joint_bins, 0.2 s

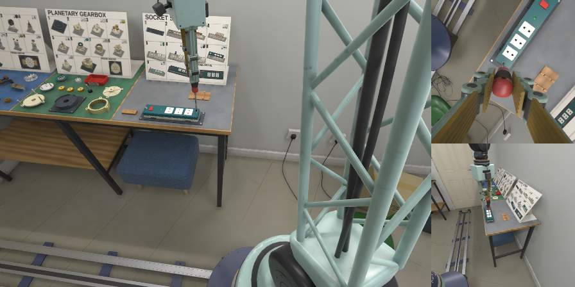R joints -6 18 108 0 54 95, 675 61 217, -1 -1 -100, 100 1 -1, 31. Torso joints 18. Base. Camera 52 186 591, 61 -20 -77, -32 -95 0

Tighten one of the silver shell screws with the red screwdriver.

128 128 128 127 127 194 32 128 128 128 128
